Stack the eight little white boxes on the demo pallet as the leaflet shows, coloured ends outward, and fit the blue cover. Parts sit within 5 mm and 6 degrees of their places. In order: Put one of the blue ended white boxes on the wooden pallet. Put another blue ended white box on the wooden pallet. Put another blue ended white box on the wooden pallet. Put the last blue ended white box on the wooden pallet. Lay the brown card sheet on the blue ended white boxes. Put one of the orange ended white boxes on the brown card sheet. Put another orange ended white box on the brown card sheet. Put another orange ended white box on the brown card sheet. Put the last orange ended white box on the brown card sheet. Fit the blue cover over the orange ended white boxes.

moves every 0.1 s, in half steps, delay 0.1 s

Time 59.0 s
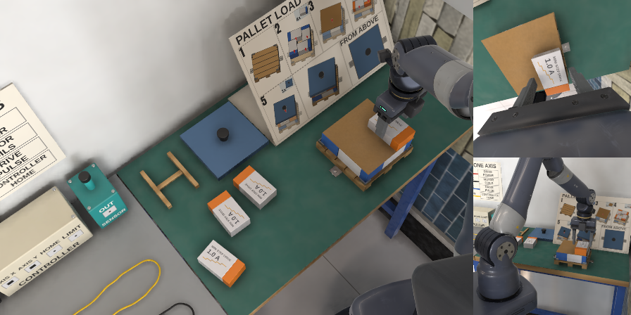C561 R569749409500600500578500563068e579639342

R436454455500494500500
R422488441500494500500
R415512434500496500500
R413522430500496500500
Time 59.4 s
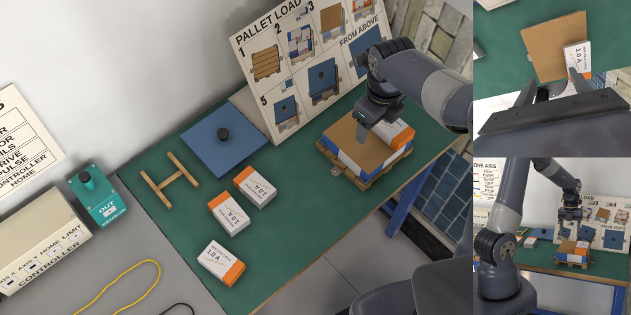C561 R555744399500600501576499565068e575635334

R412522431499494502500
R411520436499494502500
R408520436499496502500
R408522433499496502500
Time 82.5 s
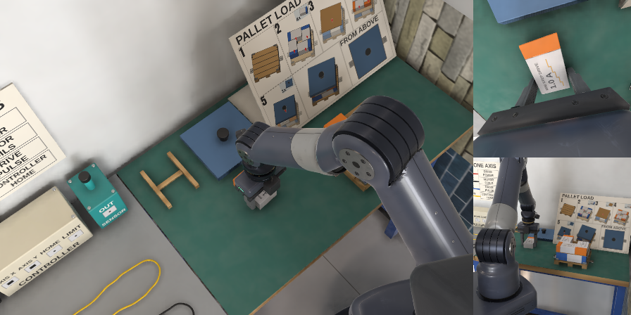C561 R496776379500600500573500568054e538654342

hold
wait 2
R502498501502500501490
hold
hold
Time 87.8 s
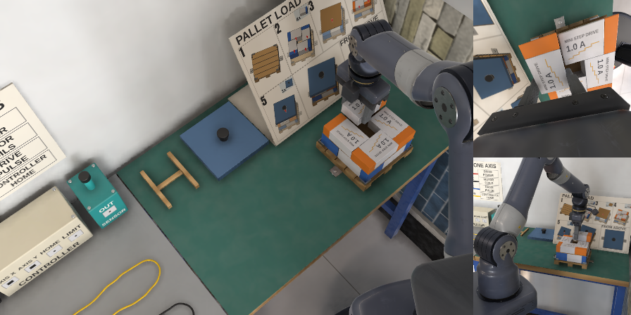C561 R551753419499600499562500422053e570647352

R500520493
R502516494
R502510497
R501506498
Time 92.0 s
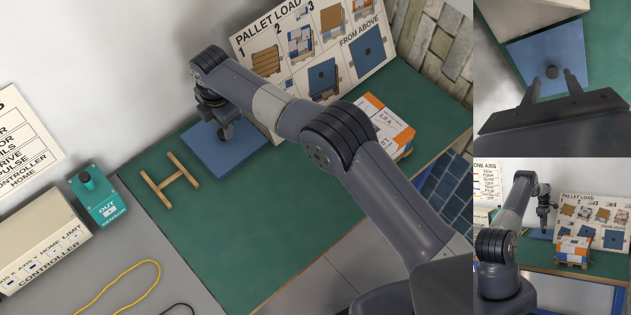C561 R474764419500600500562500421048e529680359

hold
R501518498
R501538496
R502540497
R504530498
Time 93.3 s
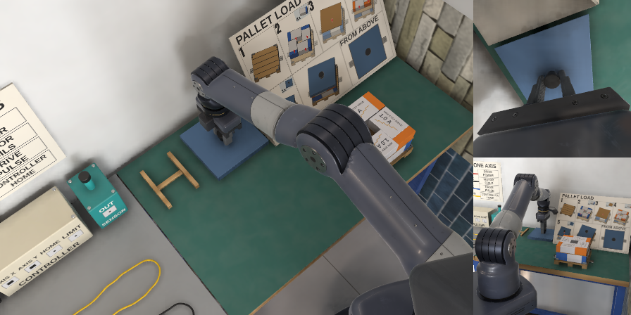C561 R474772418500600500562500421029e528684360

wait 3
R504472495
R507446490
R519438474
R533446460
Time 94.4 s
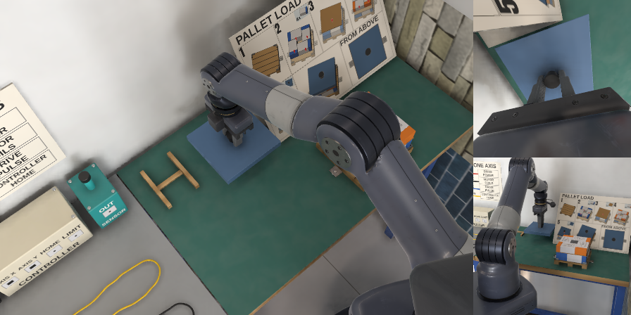C561 R483757406500600501562501421029e537660349

R552468434
R557468430
R569470434
R581474446
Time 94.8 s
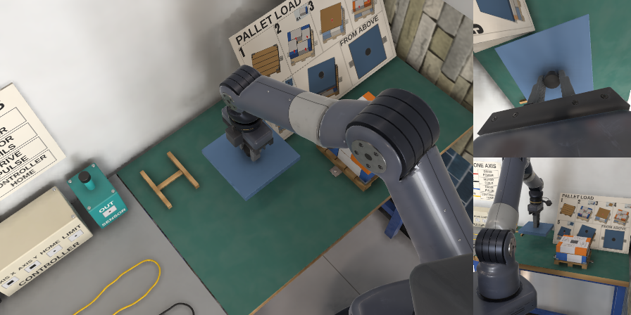C561 R494750392500600501562501422029e547646338

R590476463
R596476482
R599480504
R599488524
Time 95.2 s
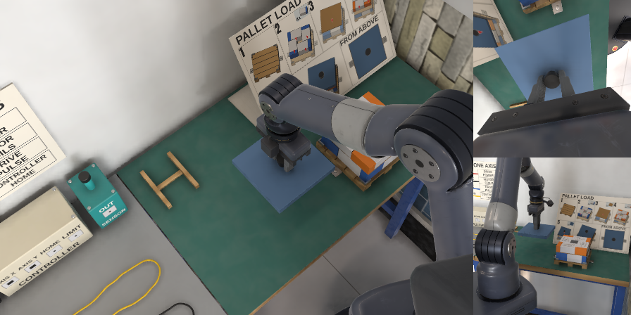C561 R511746385500600501562501422029e556639332

R597496540
R594500551
R590502553
R589502552
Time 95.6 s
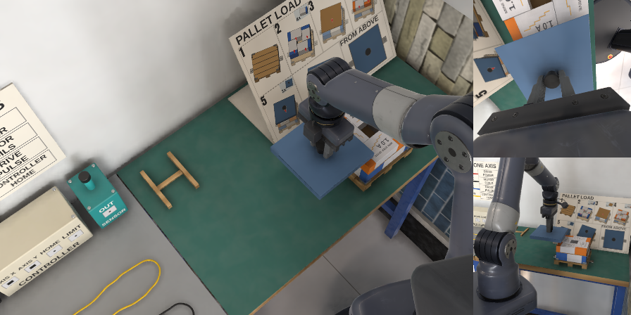C561 R534745394500600500562500421029e567637334

R586502552
R582502554
R568504543
R551506528
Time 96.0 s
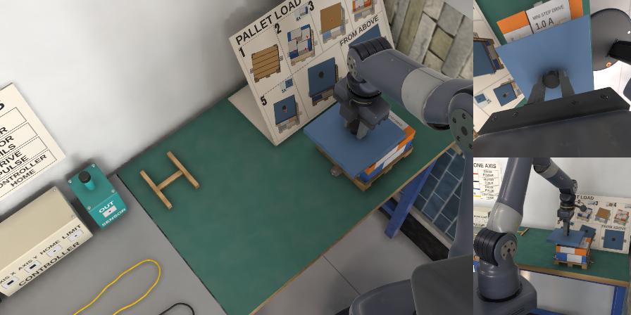C561 R552746406500600500562500421029e573639340

R529506514
R514502505
hold
hold
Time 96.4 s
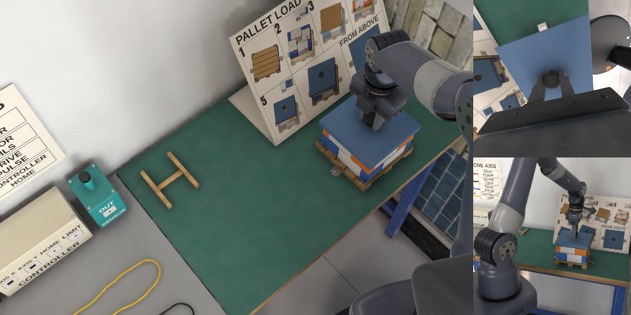C561 R557747409500600500562500422029e574639342

R501498498
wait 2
R501500498
R502502497
R502504497
R501506498
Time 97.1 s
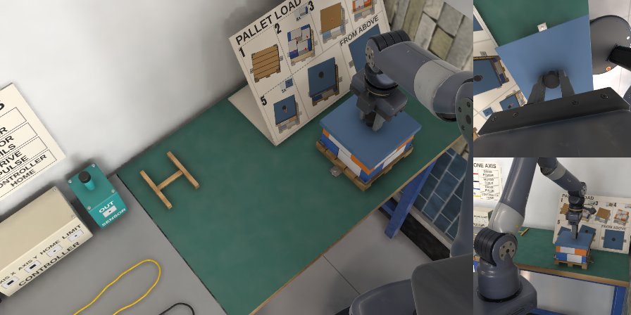C561 R558748409500600500562500421029e574639342

R501512498
R502514497
R501512498
R501508498
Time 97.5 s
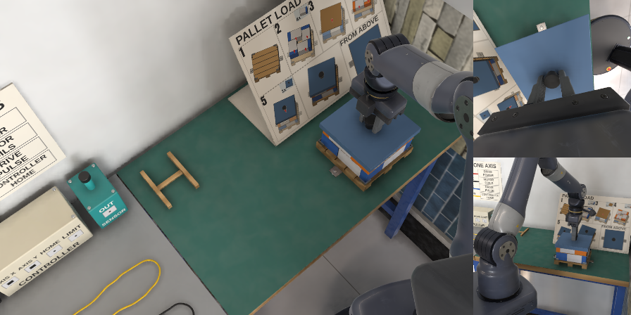C561 R558750408500600500562500421029e574640343

R501504498
hold
hold
hold
R501500498500500500521
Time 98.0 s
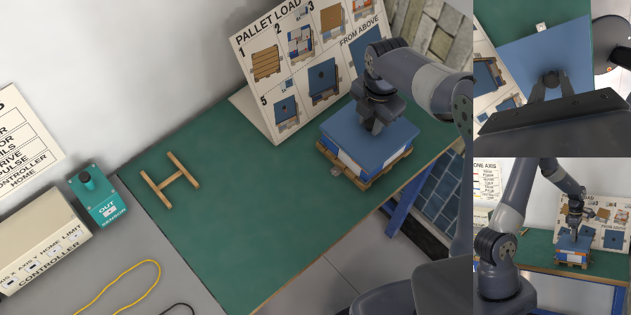C561 R558752408500600500562500421029e574640344

hold
hold
hold
hold
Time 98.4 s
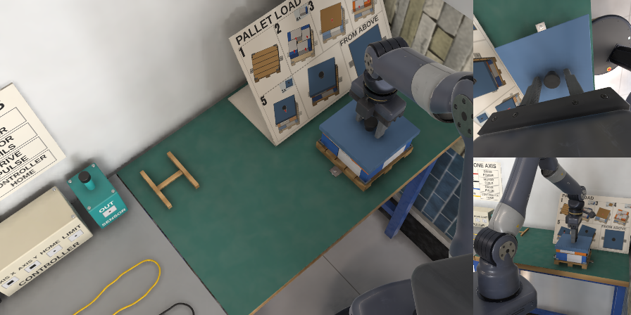C561 R558752408500600500562500421050e574640344

hold
R501488498
R500468500
R505446494
R514430478
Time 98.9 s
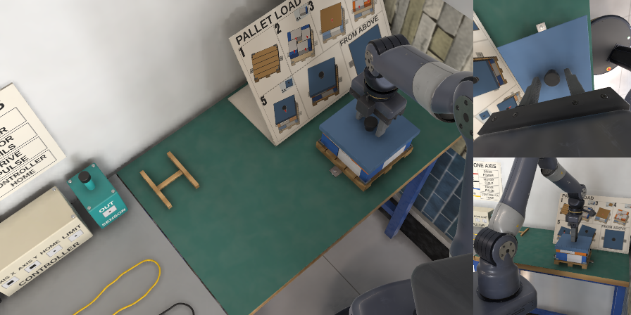C561 R558747409500600500562500421050e575638340

R526432462
R540448447
R542468447
R535482456
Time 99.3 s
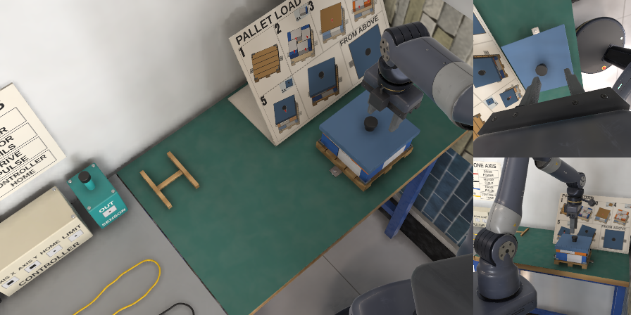C561 R564734400500600501562500421050e580632327

R524492471
R514496485
R506498495
hold
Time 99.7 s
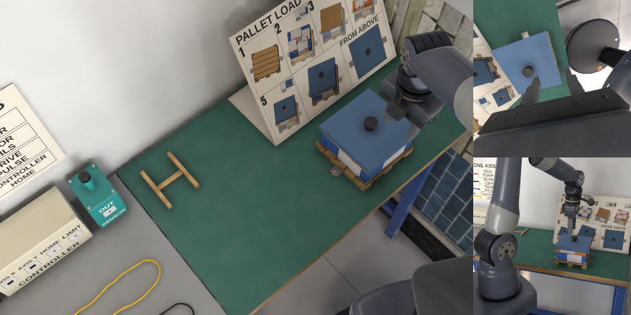C561 R568733394500600500562500421050e581631323

hold
hold
hold
hold
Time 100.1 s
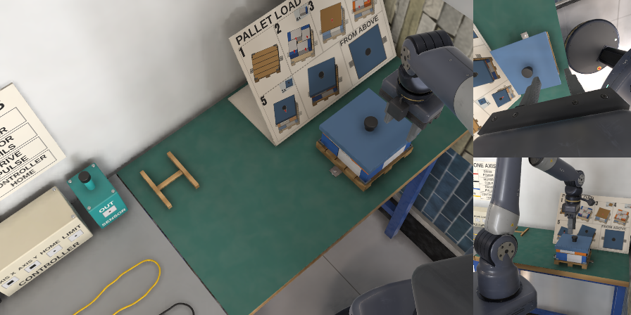C561 R568733394500600500562500421050e581631323

hold
hold
hold
hold
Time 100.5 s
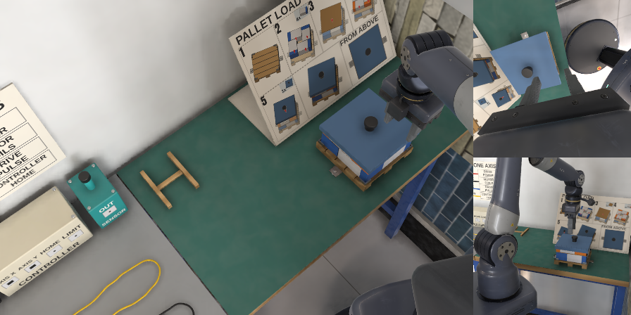C561 R568733394500600500562500421050e581631323

done
